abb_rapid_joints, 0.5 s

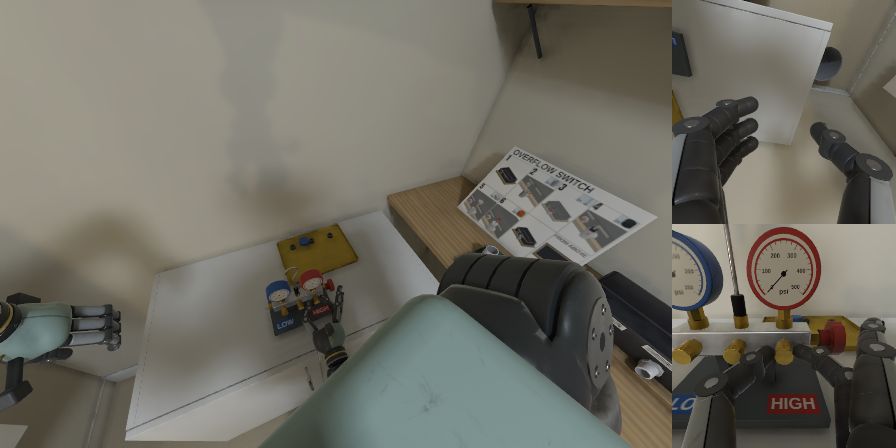R joints -39 -4 -19 103 34 28 86, 392 -206 87, 95 -31 0, -31 -95 7, 17, tips 0 -18 145, 23 82 144, 0 17 147, -23 85 143. L joints 119 47 -112 121 -75 7 62, 501 213 318, 19 -4 -98, 19 98 0, 52, tips 0 36 145, 23 -34 147, 0 -34 147, -23 -34 147. Torso joints 831. Base. Head -40 46. Camera 115 -50 759, 53 -45 -72, -64 -77 0
T_ROB_R: MoveAbsJ [-39.4,-3.9,-19.2,103.2,34.1,28.2,86.3], vmax, fine, tool0;
T_ROB_R: g_MoveTo 17.0;
T_ROB_R: Set_thumb [0.0,-18.2,144.6];
T_ROB_R: Set_index [23.0,81.8,144.4];
T_ROB_R: Set_middle [0.0,16.5,146.9];
T_ROB_R: Set_ring [-23.0,84.6,142.7];
T_ROB_L: MoveAbsJ [118.7,46.7,-111.7,120.6,-74.5,6.8,61.6], vmax, fine, tool0;
T_ROB_L: g_MoveTo 52.1;
T_ROB_L: Set_thumb [0.0,35.9,144.8];
T_ROB_L: Set_index [23.0,-33.6,147.0];
T_ROB_L: Set_middle [0.0,-33.9,146.6];
T_ROB_L: Set_ring [-23.0,-33.8,146.6];
Set_torso [830.5];
Set_base [0.0,0.0,0.0];
Set_head [-39.8,45.7];

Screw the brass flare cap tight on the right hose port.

T_ROB_R: MoveAbsJ [-35.0,4.1,-29.3,101.9,48.9,23.8,24.6], vmax, fine, tool0;
T_ROB_R: g_MoveTo 25.3;
T_ROB_R: Set_thumb [0.0,-22.4,144.2];
T_ROB_R: Set_index [23.0,90.0,138.8];
T_ROB_R: Set_middle [0.0,20.5,145.8];
T_ROB_R: Set_ring [-23.0,94.2,136.4];
T_ROB_L: MoveAbsJ [118.8,46.7,-111.6,120.6,-74.6,6.9,61.6], vmax, fine, tool0;
T_ROB_L: g_MoveTo 52.2;
T_ROB_L: Set_thumb [0.0,35.5,145.1];
T_ROB_L: Set_index [23.0,-33.8,147.0];
T_ROB_L: Set_middle [0.0,-34.3,146.4];
Set_base [0.1,0.0,0.0];
Set_head [-39.7,45.7];
